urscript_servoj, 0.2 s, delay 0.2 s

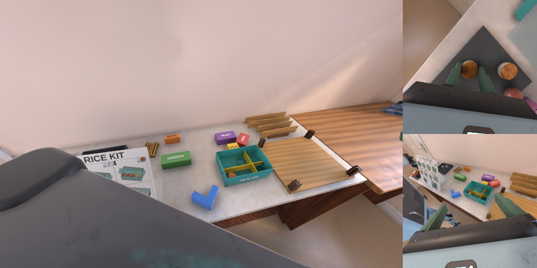R joints 47 72 -11 112 -53 76 -40, 391 -295 1245, 23 83 -50, 97 -26 0, 110. L joints 137 131 -105 51 -115 71 -13, -69 875 892, 12 25 -96, 90 -44 0, 38. Torso joints 513. Base. Camera 96 30 1443, 68 26 -68, 36 -93 0
servoj([0.8247, 1.2586, -0.1928, 1.9485, -0.9292, 1.3231, -0.6920]) # right
rq_move(0) # right
servoj([2.3956, 2.2938, -1.8272, 0.8913, -2.0110, 1.2365, -0.2222]) # left
rq_move(168) # left
set_torso([0.513])
set_base([0.000, 0.000, 0.0000])

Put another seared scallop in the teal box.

servoj([2.2630, 2.2927, -1.7112, 1.0057, -1.9696, 1.3346, -0.1557]) # left
rq_move(172) # left
set_base([0.000, 0.000, 0.0002])
